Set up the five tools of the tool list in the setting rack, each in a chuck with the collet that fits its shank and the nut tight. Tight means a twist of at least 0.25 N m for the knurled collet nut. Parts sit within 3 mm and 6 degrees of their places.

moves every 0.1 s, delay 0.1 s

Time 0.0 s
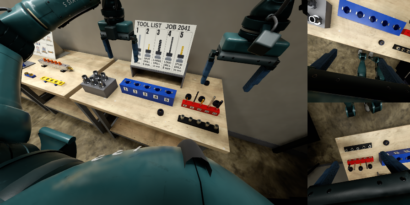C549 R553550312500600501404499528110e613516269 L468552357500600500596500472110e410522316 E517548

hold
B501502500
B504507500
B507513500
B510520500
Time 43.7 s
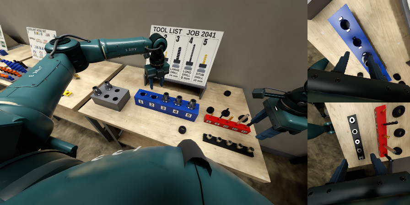C548 R594590298501600500535499594060e631535230 L496592362500600500592500540048e429536329 E517548

L458501512
L458502513
L458502513
L458501513
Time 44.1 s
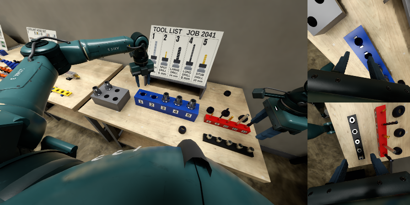C548 R594590298501600500535499594060e631535230 L478593367500600500592500540048e416537326 E517548

L458500513
L458500514
L457501514
L458501513
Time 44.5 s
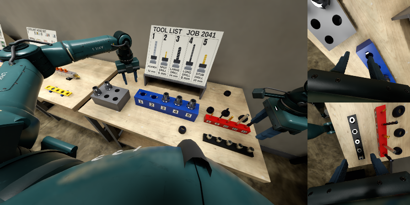C548 R594590298501600500535499594060e631535230 L460593373500600500592500540048e406538321 E517548

L459501513e484497490
L460500513
L458499514
L458500513
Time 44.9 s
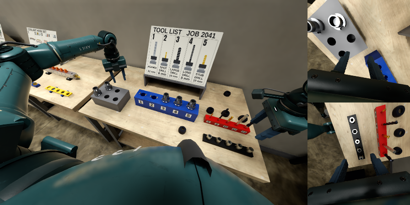C548 R594591298501600500535499594060e631535230 L442594379500600500592500540048e400538317 E517548

L459501512
L460503512
L463508510
L473520507
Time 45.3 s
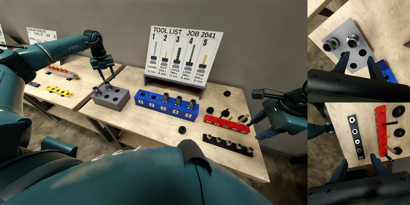C548 R594591298501600500535499594060e631535230 L425595384501600500592500540048e397539315 E517548

L485530504
L495530502
L499524501
L500516501
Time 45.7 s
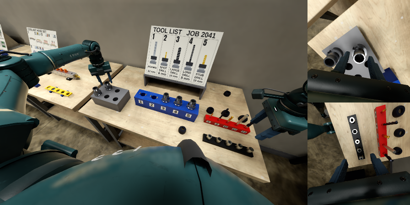C548 R594591298501600500535499594060e631535230 L421606385500600500592500540048e397542315 E517548

L500511500
L501505500
hold
hold
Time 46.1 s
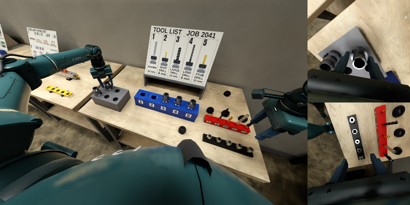C548 R594591298501600500535499594060e631535230 L421610385500600500592500540048e397544315 E517548

L500500500
L500500500500500500460
L500500500500500500460
L500500500500500500460
L500500500500500500462
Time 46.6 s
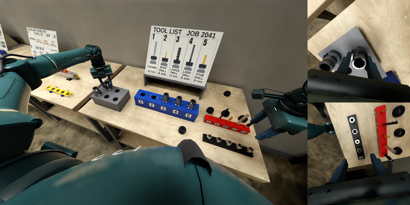C548 R594591298501600500535499594060e631535230 L421610385500600500592500540031e397544315 E517548

hold
hold
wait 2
Re500506500 L500497500e499504500
L500493500
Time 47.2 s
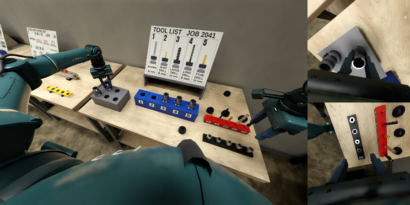C548 R594591298501600500535499594060e631536230 L421610385500600500592500540031e397545315 E517548

L501486500
L501479500
L500474500
L500468501
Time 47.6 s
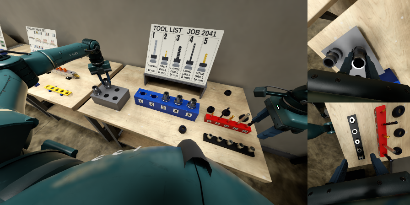C548 R598586295501600500536499593060e633532227 L425598384500600500592500539031e400539313 E517548

L500462502
L501459501
L508460499
L517464496
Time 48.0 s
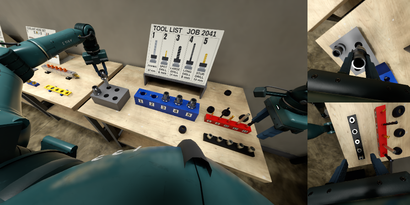C548 R597586295501600500536499593060e633532227 L426582384500600500592500539031e400533314 E517548

L530476492
L540489488
L544498486
L544500486
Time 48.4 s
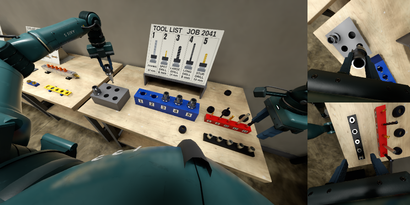C548 R597586295501600500536500593060e633532227 L441576379500600500592500539031e403532315 E517548

L544500486
L543499486e514496509
L543499486
L543499487
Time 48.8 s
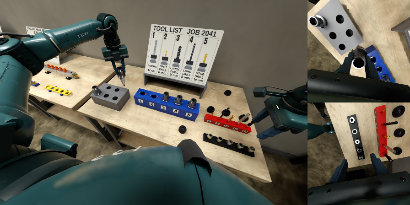C548 R597586295501600500536499593060e633532227 L460577373500600500592500539031e409531319 E517548

L544499487
L543498487
L543499487
L543501487
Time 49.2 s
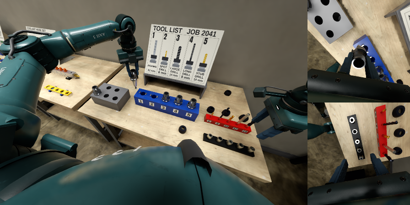C548 R597587295501600500536500593060e633532227 L476577368500600500592500539031e416531323 E517548

L543501488
L541501489
L538507490e527500507
L532516491
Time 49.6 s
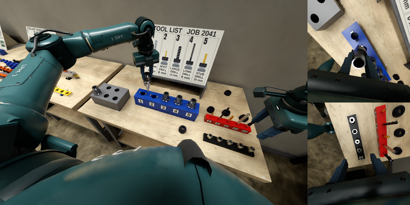C548 R597587295501600500536499593060e633532227 L496579363500600500592500539031e431531327 E517548

L519527494
L505534497
L499533500
L500529501
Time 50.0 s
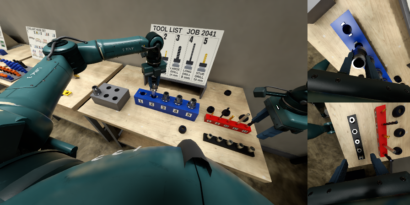C548 R597586295501600500536499593060e633532227 L501593361500600500592500539031e434537328 E517548

L501522500
L500518500
L499512500
L499508500
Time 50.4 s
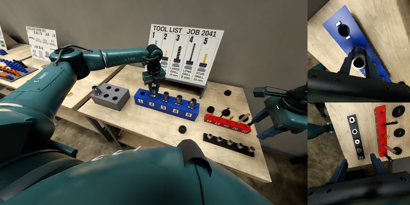C548 R597586295501600500536499593060e633532227 L501602361500600500592500539031e434541328 E517548

hold
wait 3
L500499500
L500500500
L500502499
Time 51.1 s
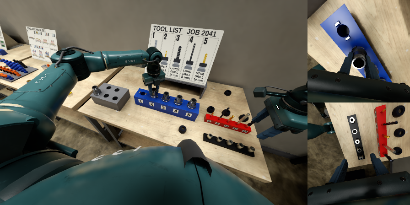C548 R597586295501600500536499593060e633532227 L501603361500600500592500539031e434542328 E517548

L499503499
L499502500
L499500500
L499500500
